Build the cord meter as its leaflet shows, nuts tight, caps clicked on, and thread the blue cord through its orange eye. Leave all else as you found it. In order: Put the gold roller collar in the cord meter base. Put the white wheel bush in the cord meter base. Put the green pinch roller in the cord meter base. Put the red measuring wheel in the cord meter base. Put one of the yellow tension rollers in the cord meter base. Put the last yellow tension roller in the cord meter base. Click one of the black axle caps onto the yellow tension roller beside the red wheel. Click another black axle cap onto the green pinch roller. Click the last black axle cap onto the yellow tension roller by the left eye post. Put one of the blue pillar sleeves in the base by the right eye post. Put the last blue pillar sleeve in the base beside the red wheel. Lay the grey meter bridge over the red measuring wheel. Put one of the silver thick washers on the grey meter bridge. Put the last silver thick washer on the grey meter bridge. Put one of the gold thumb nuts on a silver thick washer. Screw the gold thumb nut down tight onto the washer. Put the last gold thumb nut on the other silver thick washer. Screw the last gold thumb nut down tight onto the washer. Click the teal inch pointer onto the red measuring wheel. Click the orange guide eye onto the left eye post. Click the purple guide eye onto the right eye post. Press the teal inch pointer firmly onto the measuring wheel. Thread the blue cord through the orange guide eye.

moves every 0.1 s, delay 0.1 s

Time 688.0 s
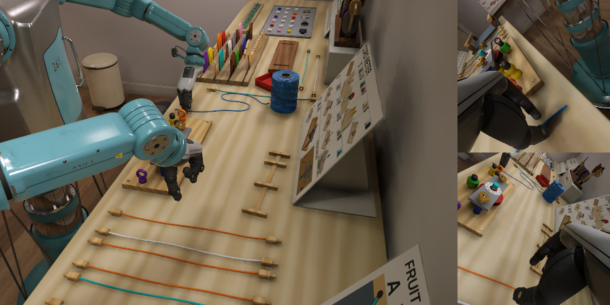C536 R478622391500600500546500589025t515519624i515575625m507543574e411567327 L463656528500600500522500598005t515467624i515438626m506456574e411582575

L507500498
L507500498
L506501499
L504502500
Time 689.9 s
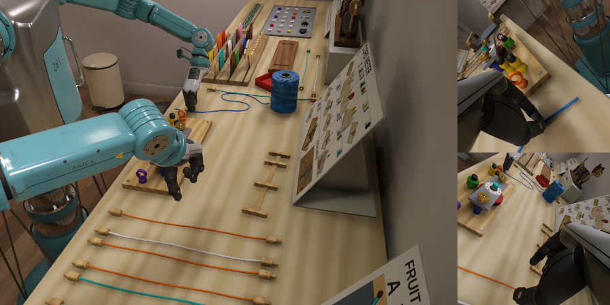C536 R478622391500600500546500589025t515519624i515575625m507543574e411567327 L467657527500600500522500598000t515457622i517448623m506456569e414583572

L500501500t502489496i502511496m500500497
Lm500500497
L500502500i502511495m500500497
Lt502488495i502512495m500500497
Lm500499498
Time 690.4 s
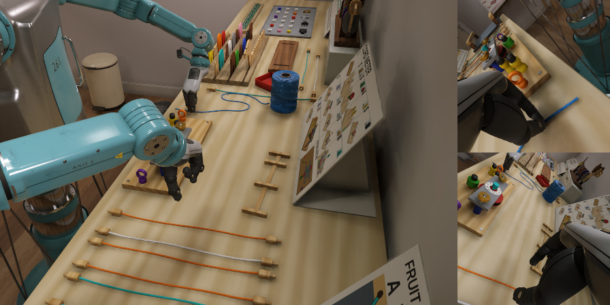C536 R478622391500600500546500589025t515519624i515575625m507543574e411567327 L467657527500600500522500598000t515457622i517449623m506456564e414583571

L500501501
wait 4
L499501501
L497501501
L495501501t502487495
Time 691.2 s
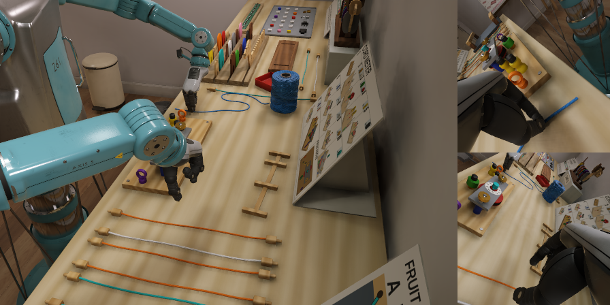C536 R478622391500600500546500589025t515519624i515575625m507543574e411567327 L467657527500600500522500598000t515457622i517449623m506455563e414583572

L493501502
L492501502
L492501502
L492501502i502513494
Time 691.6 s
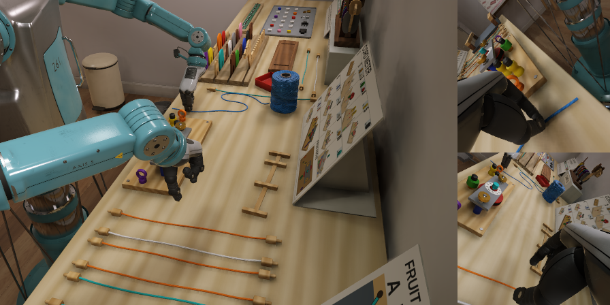C536 R478622391500600500546500589025t515519624i515575625m507543574e411567327 L464657528500600500522500598000t515456622i517449623m506455563e412583573

L492501503
L492501502
L494501501
L495501501
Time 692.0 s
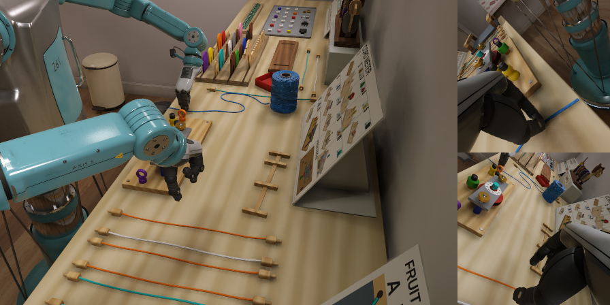C536 R478622391500600500546500589025t515519624i515575625m507543574e411567327 L461657529500600500522500598000t515456622i517449623m506455563e410582576

hold
L498501501
hold
hold
